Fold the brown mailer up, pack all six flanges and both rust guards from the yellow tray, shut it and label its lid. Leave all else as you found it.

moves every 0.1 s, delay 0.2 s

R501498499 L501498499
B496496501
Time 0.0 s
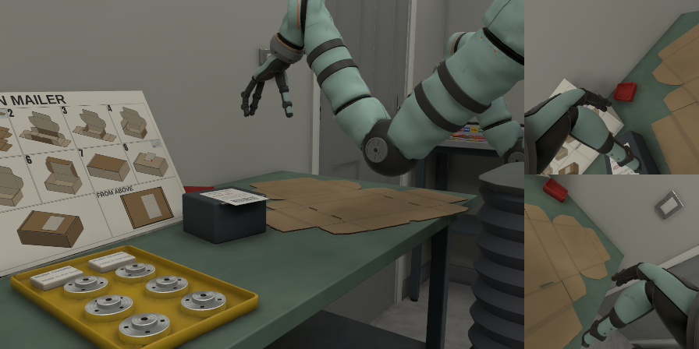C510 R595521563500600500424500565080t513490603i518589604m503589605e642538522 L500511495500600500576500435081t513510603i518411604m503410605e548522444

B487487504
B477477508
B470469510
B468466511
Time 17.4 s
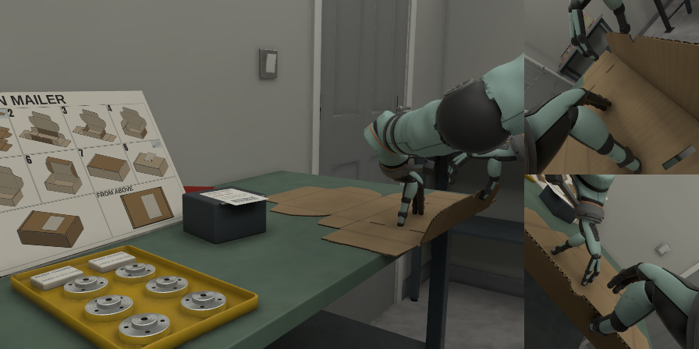C510 R601549502470593520422464551053t512504604i518570605m504570605e690520530 L572564496501600503440503420081t512511603i518411604m503407605e564508407

R480506518494501491500t500511499e484486504 Lm501504502
R484508515495501493500t500511499e487490502 Lm501505502
R488509513497500496500e491493502
R491508510498500498500 Lt501497501m501506502
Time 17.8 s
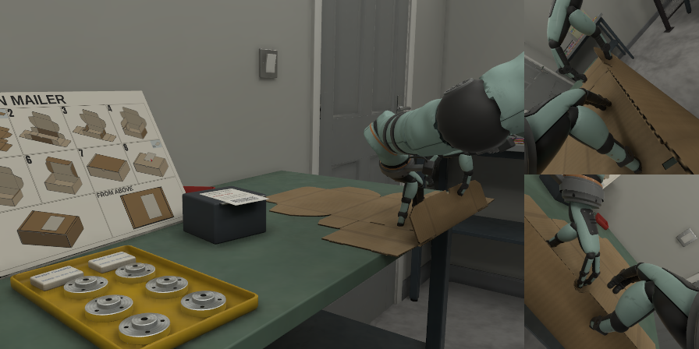C510 R593551509485598510418482554050t513507604i518570605m504570605e682514533 L572564496501600503440503420081t513511603i518411604m503407605e564508407

R494505507t500510500 Lt501497501m501507502
R497503503 Lm502508502
R501499500
R506495495502501502500 Lm502509502
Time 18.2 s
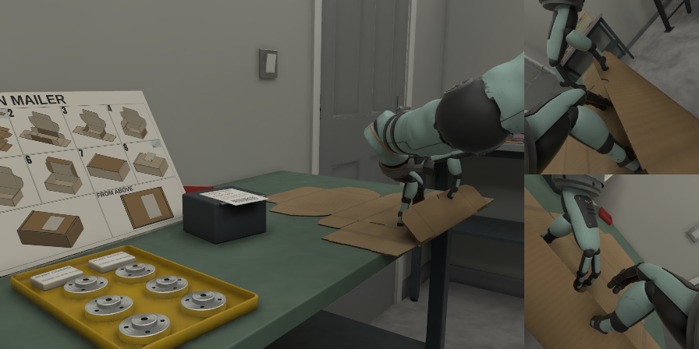C510 R590554512488599507417486555049t513508604i518570605m504570605e680512533 L572564496501600503440503420081t512511603i518411604m503407605e564508407

R512491489504501505500t500509500 Lm502509502
R519488483506500508500 Lm502510502
R523491479508500511500t501504500
R526497477510500514500t501502500e522518491 Lt500496501m501511502
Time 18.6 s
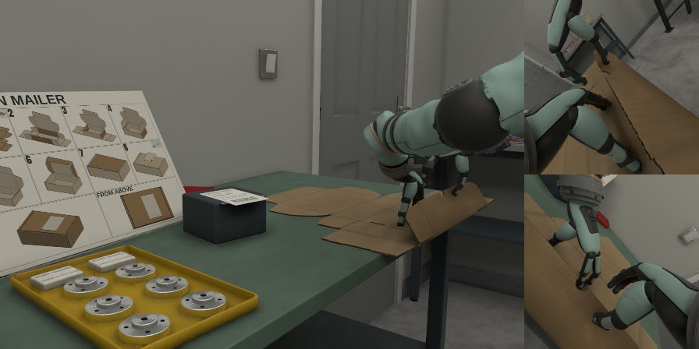C510 R595550507481597512419478554043t512515604i518570605m504570605e684515532 L572564497501600503440503420081t513511603i518411604m503408605e564508407

R527502486503501512500t501500500e526511497 Lt500495501
R526506503491503505500t500497500e532498508 Lm501512502
R525510520480503498500t500494500e536483519
R524510531472503494500t500494500e538468526 Lt501494502m502513503
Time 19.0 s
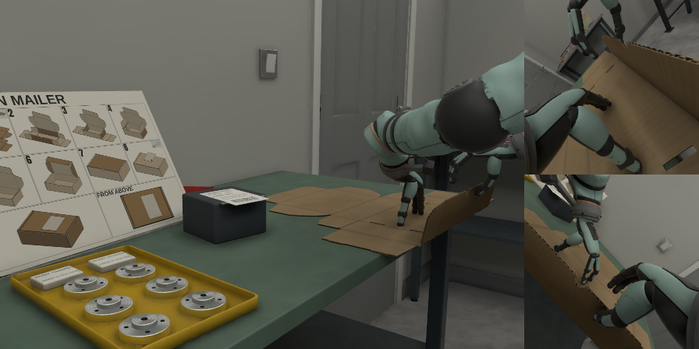C510 R604550502467593516424464553041t513516604i518570605m504570605e692519531 L572564496501600503440503420081t513512603i518411604m503408604e564508407

R525510536472503493500t500495500e538462525
R527511538478503494500e537463519 Lm502514503
R525511534486502496500 Lt500493502
R519508526 Lm502514502
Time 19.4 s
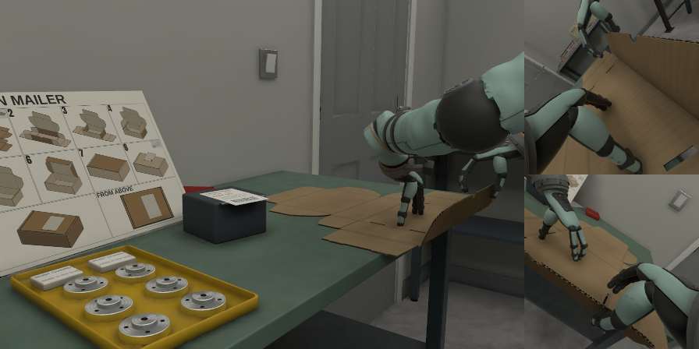C510 R617556517476595479425495566048t513510604i518570605m504570605e712504542 L572564497501600503440503420081t513512603i518411604m503408605e564508407

R512504516 Lt500492502
Lm502515502
Lt500491502
hold
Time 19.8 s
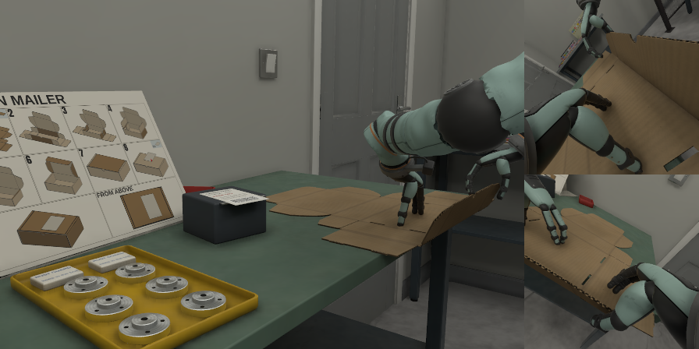C510 R623558525477594474425500566048t513509604i518570605m504570605e719499543 L572564497501600503441503420081t513512603i518411604m503408605e564508407

Lt501490503m502516502
Lt501489503
hold
R499499498 Lt501489503m501517502
Lt501489503
Lt501488503
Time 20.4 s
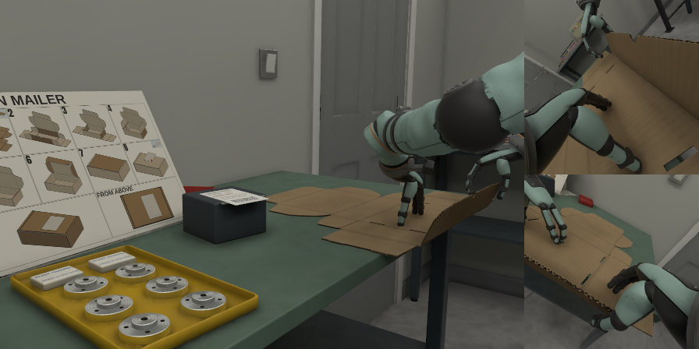C510 R623558524477594475425500567048t513509604i518570605m504570605e719499543 L572564497501600503440503420081t513511603i518411604m504409605e564508407

hold
Lt500489502m501517502
R499499500
R497500504500499500500 Lm501517502
R494499508500498500500 Lt500490502
R488494511500498500500 Lt500491502m501517502
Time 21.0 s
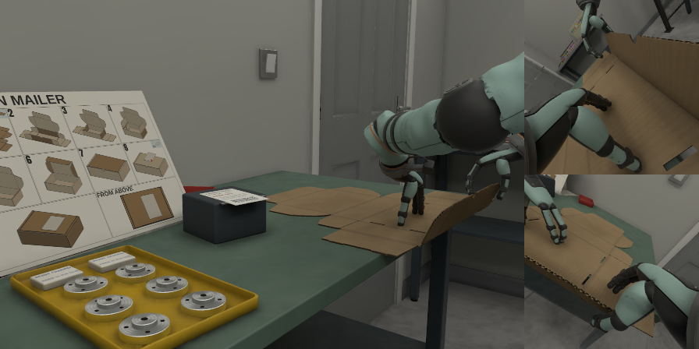C510 R622558525477594475425500566048t513509604i518570605m504570605e719499543 L572564497501600503440503420081t513510603i518411604m504410605e564508407

R482489512 Lt500493501
R477488509 Lt500494501m501517502
R473489504 Lt500495500m501517502
R473490498 Lt500496500m501517502
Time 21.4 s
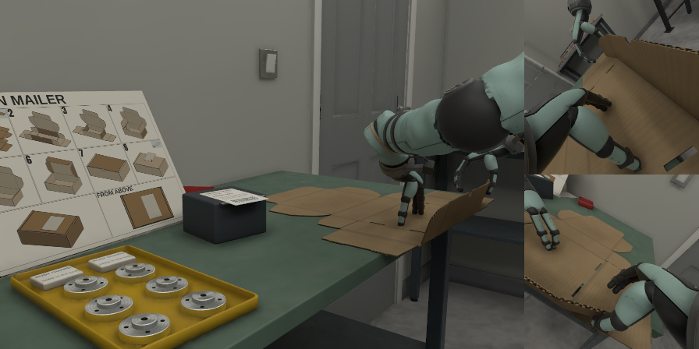C510 R615555530478594474424500565049t512508604i518570605m504570605e713497545 L572564497501600503440503420081t513510603i518411604m504410605e564508407

R474492491
R476495485t502502500 Lt500495501
R478498480e475507496 Lt500495501
R483500476
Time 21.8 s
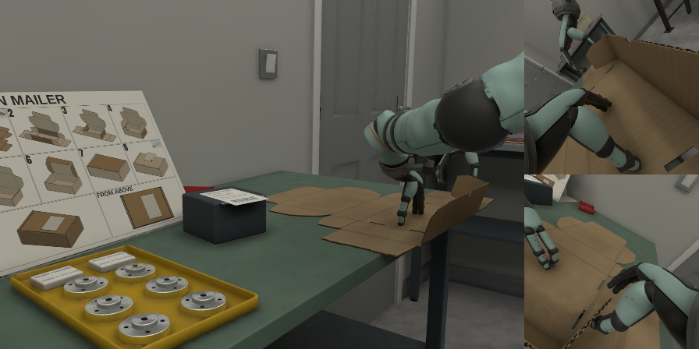C510 R604552527478594474424500565050t511508604i518570605m504570605e702499545 L572564497501600503440503420081t513510602i518411604m504411605e564508407

R489502474
R494504475t502501500
R498505478
R500504484 Lm501516502
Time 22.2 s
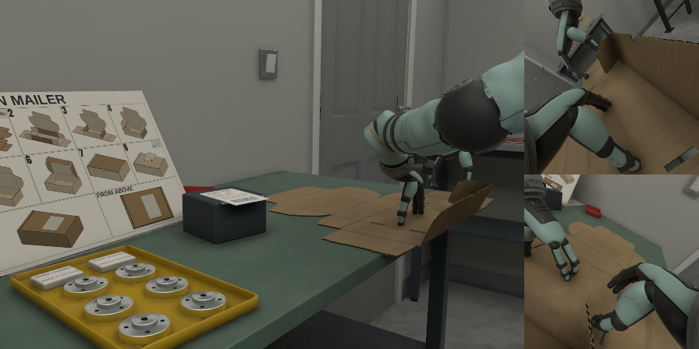C510 R599554516478594474424500565047t512510604i518570605m504570605e695504542 L572564497501600503440503420081t513510602i518411604m504411605e564508407

R501502490
R501500495t501499501
R500498499 Lm500515502
R499492506t501498501
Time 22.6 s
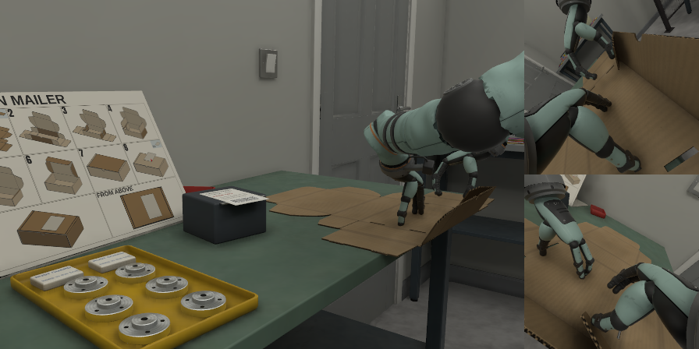C510 R599555512477594474424500565047t513510604i518570605m504570605e694506540 L572564497501600503440503420081t513510602i518411604m504411605e564508407

R498484511t501498500
R498475514
R499469514t500498499
R500472511t499499500
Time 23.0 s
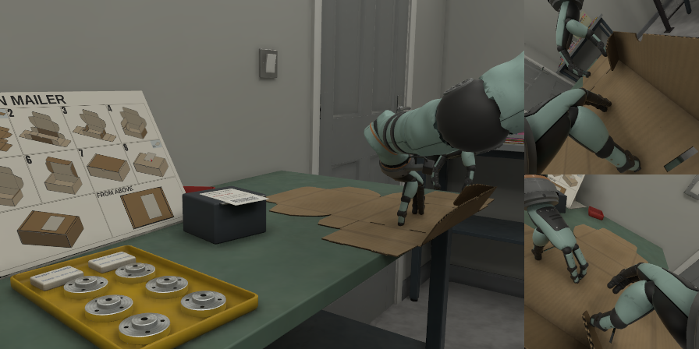C510 R599549516477594474424500565048t514509605i518570605m504570605e694502543 L572564497501600503440503420081t512510602i518411604m503411605e564508407

R500479508t499500500 Lt501495501
R499487504
hold
hold
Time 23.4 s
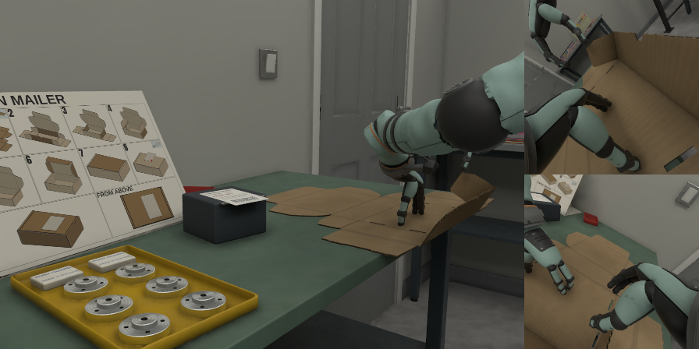C510 R599540520477594474424500565049t513508605i518570605m504570605e695496545 L572564497501600503440503420081t512510602i518411604m503411605e564508407

hold
R499499506497503501500t500496500i500504500m500504500e502496502 L499505496m501514501
R498499514492506502500t500492500i500509500m500509500 L499501496498499501500
R496498528485512504500m500508500 L503495494498496501500
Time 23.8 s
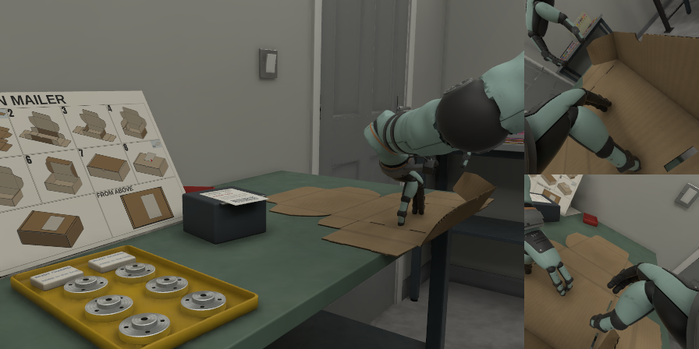C510 R599539520477594473424500565049t513508605i518570605m504570605e695496546 L572564497501600503440503420081t512510602i518411604m503411605e564508407

R495496540480517507500 L508490491499491500500t501499501
R496495545477520509500 L516491486499482500500t500503501m500498501
R496496545476521509500 L522496481499477500500t500504500m499489499
R494498543476521509500 L520500483500480500500t500504500m499488499
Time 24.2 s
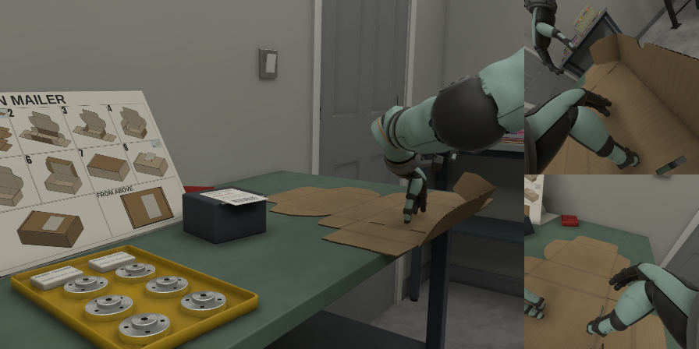C510 R596539534464583457438513578065t513501605i518578605m504578605e699494547 L574562494501600502449502414076t513506604i518411604m504424606e562507404

R491500540476521509500 L513504489501486500500m499491498
R487507535475521509500 L506507495501493500500t500501500
R484514530475522509500 L501507498501498501500
R482517528476522508500 L500505499504500505500m500499500
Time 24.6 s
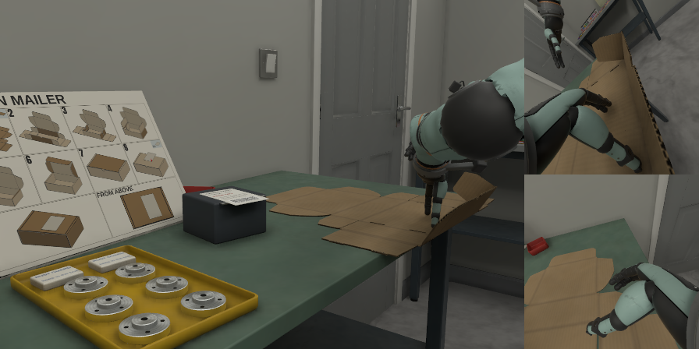C510 R591538552439557445461538584065t513500605i518578605m504579605e702496546 L582563488500600502473502404081t513511603i518411604m503412605e561508395

R481517525476521508500 L502503498506500508500
R481518522477520508500 L502503497508500509500t499499500
R480520519479519507500 L502503497509500509500
R482522509485514505500 L502503497508501510500
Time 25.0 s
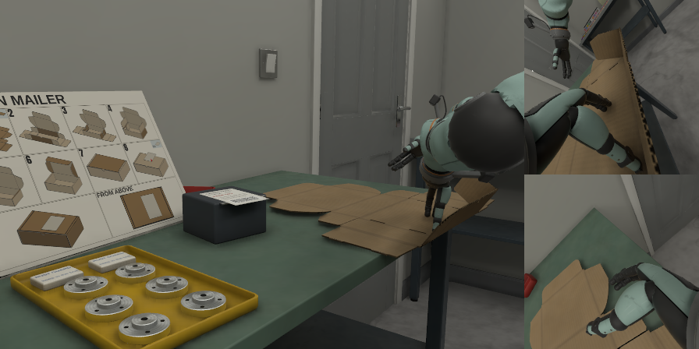C510 R583544565417528452480565573065t513500605i518578605m504579605e694504542 L582564488491599509474506404081t513512603i518411604m503410605e563511392

R485522499492508503500 L501502498508501509500t499498501
R490517495497504501500 L501502498506500507500
R494510493 L501502498504500505500
R497504495 Lm501501501
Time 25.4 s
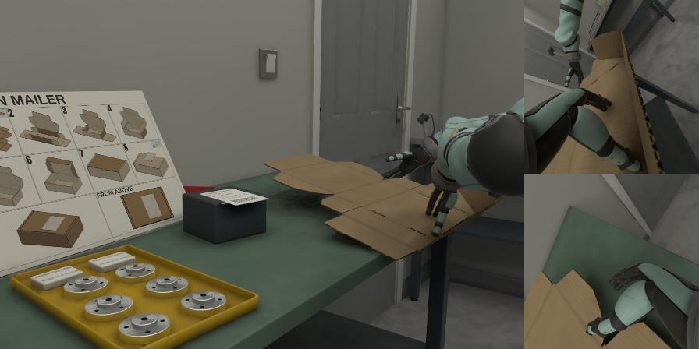C510 R576553569408514463487578561065t513500605i518578605m504579605e683510535 L582565488478596520472514405081t513512603i518411604m503410605e567517387

Lt499498501
hold
hold
R495499493
